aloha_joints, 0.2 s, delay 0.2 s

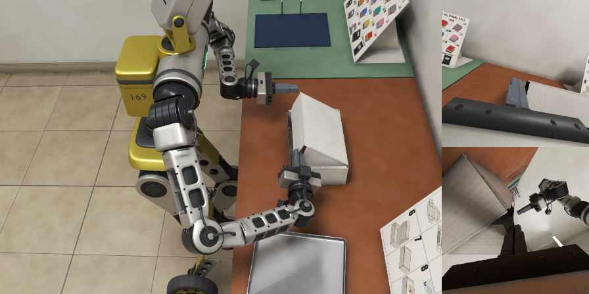R joints 20 50 -46 94 -31 61 -85, 370 -104 125, -2 100 0, -93 -2 37, 2. L joints 12 44 -75 137 117 84 86, 365 143 164, 100 5 -7, 5 -100 3, 0. Torso joints 388. Base. Camera 298 -1066 1221, -11 67 -74, 99 8 -7
[0.214, 0.776, -1.311, 2.383, 2.048, 1.463, 1.501, 0.00, 0.341, 0.880, -0.796, 1.635, -0.543, 1.062, -1.484, 0.02, 0.388, 0.000, 0.000, 0.000]

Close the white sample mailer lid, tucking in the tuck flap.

[0.214, 0.777, -1.311, 2.384, 2.047, 1.463, 1.502, 0.00, 0.343, 0.876, -0.795, 1.629, -0.560, 1.072, -1.513, 0.00, 0.388, 0.000, 0.000, 0.000]
